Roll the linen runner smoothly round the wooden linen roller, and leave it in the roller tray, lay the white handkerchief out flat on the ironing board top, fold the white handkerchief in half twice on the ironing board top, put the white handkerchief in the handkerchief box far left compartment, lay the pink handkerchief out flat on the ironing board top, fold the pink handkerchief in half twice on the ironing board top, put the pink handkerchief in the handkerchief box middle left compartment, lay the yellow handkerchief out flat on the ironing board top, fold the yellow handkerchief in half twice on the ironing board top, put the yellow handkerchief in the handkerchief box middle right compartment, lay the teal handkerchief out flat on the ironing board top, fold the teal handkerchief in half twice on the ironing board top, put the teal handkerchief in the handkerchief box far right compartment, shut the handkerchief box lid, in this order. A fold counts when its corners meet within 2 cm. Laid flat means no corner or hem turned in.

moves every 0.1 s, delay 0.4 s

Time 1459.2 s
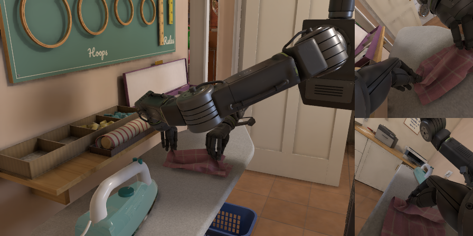C517 R532605482489592461442463428000t512538604i517545606m502539606r489538603l476540592e591556575 L494605500513598486459493409000t511453602i521462604m504453609r489462602l477460592e513547423

R509507509 L511506510498501501500
R509507510498501502500 L511506510498501501500
R508507509498501502500 L511506510498501501500
R508508509498501502500 L510507509498501501500
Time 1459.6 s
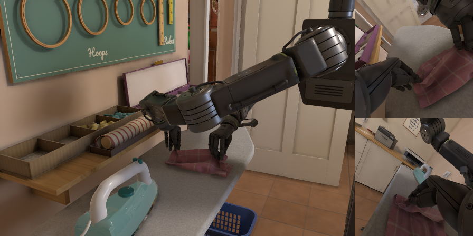C517 R535606484487590459442460429000t512538604i517545606m502539606r489538603l476540592e595557577 L497606503512598484459490409000t511453602i521462604m504453609r489462602l477460592e513547425

R508508508498500502500 L509508509498501501500
R508510509498500502500 L508509509498500501500
R507511509 L508509509498500501500
R507512508498500501500 L508508508498500501500
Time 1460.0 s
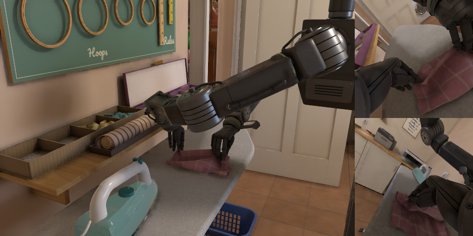C517 R537608487484589457443457431000t512537604i517545606m502539606r489538603l477539592e598557579 L500608506511598482458488410000t511453602i521462604m504453609r489462602l477460592e513548428

R505509506 L506506506
hold
hold
hold
